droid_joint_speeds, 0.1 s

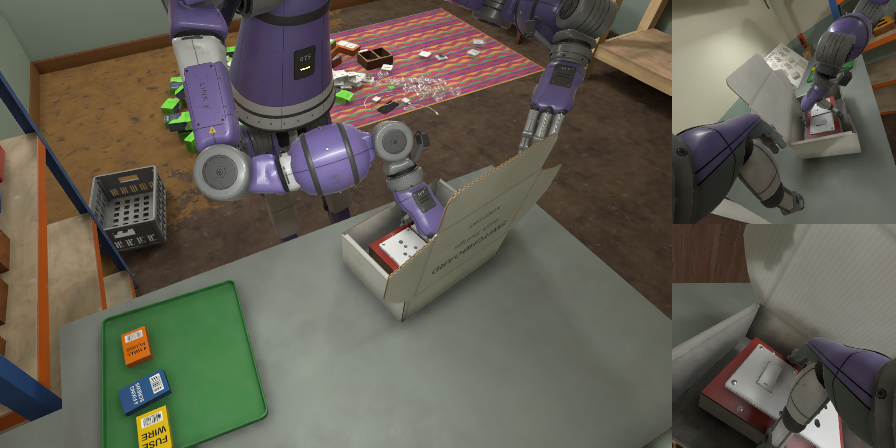R joints 57 20 -67 104 11 -84 65, 467 10 38, 1 1 -100, 100 6 1, 96, tips 16 -18 121, 22 100 126, 4 96 126, -12 96 122. L joints 52 59 -26 104 91 -72 -33, 466 237 191, 4 -9 -100, -50 86 -10, 70, tips 15 -4 124, 21 -90 125, 4 -89 125, -12 -89 121. Torso joints 500. Base. Camera 820 -409 677, -58 35 -74, 54 84 -3

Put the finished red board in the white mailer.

[0.00, 0.01, 0.01, 0.03, 0.01, -0.03, 0.00, 0.07, 0.001, -0.052, -0.020, 0.005, 0.056, -0.010, 0.000, 0.046, 0.000, 0.000, 0.021, 0.000, 0.00, 0.00, 0.00, 0.00, 0.00, 0.00, 0.00, 0.27, 0.000, 0.000, 0.000, 0.000, 0.000, 0.000, 0.000, 0.000, 0.000, 0.000, 0.000, 0.000, 0.000, 0.000, 0.000, 0.00]
